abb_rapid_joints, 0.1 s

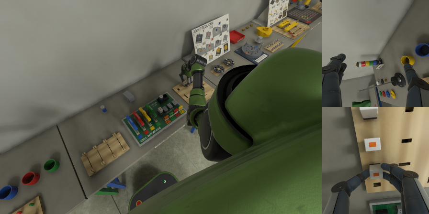R joints 44 28 73 27 -74 134, 540 -608 46, -3 0 -100, -100 -1 3, 21, tips 0 -18 144, 12 20 146, -12 20 146. L joints 37 6 131 0 -109 0, 498 531 266, 75 56 -37, -29 -22 -93, 126, tips 0 75 145, 12 -74 147, -12 -74 147. Torso joints 655. Base. Head -37 57. Camera 89 -43 807, 43 -33 -84, -60 -80 0
T_ROB_R: MoveAbsJ [44.4,28.1,73.1,27.1,-73.9,133.7], vmax, fine, tool0;
T_ROB_R: g_MoveTo 21.1;
T_ROB_R: Set_thumb [0.0,-18.2,143.7];
T_ROB_R: Set_index [11.5,20.3,146.2];
T_ROB_R: Set_middle [-11.5,19.7,146.2];
T_ROB_L: MoveAbsJ [37.0,6.1,131.3,0.3,-108.9,0.0], vmax, fine, tool0;
T_ROB_L: g_MoveTo 126.1;
T_ROB_L: Set_thumb [0.0,75.2,145.4];
T_ROB_L: Set_index [11.5,-74.1,146.5];
T_ROB_L: Set_middle [-11.5,-74.1,146.5];
Set_torso [654.5];
Set_base [0.0,0.0,0.0];
Set_head [-37.1,57.3];

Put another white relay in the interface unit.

T_ROB_R: MoveAbsJ [44.2,27.7,76.1,26.7,-76.2,135.1], vmax, fine, tool0;
T_ROB_R: g_MoveTo 6.2;
T_ROB_R: Set_thumb [0.0,5.0,132.1];
T_ROB_R: Set_index [11.5,-1.7,137.2];
T_ROB_R: Set_middle [-11.5,-2.5,137.4];
Set_head [-37.0,57.3];
